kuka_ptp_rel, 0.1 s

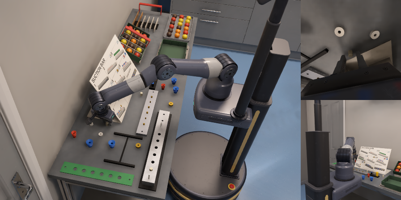R joints -34 80 24 -11 89 -40, 602 317 27, -6 -29 -96, 97 -25 1, 34. Torso joints 554. Base. Camera 227 1280 1213, 11 -70 -71, -98 -20 5

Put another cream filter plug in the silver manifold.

PTP_REL {A1 -0.01, A2 0.12, A3 -0.16, A4 -0.02, A5 0.13, A6 0.00}
GRIP(6.7)
